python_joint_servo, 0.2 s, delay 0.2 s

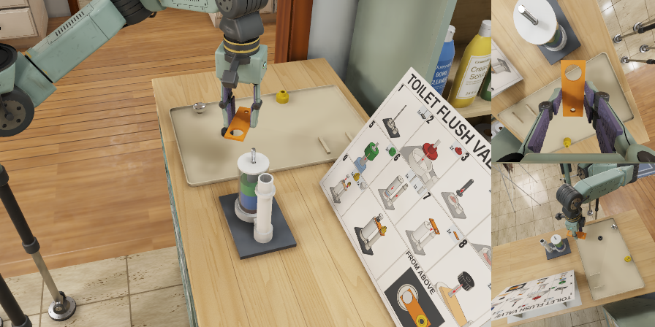R joints -25 115 76 85 66 105 54, 702 -196 1017, 0 0 -100, -86 51 0, 37. Torso joints 578. Base. Camera 513 -931 1565, 19 72 -66, 97 -25 1
arm.servo_j([-0.435, 2.008, 1.328, 1.479, 1.147, 1.831, 0.950])
arm.gripper.move(0.037)
torso.move(0.578)
base.move(0.000, 0.000, 0.000)

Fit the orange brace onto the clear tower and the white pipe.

arm.servo_j([-0.215, 2.121, 1.391, 1.223, 1.092, 1.901, 0.677])
arm.gripper.move(0.029)
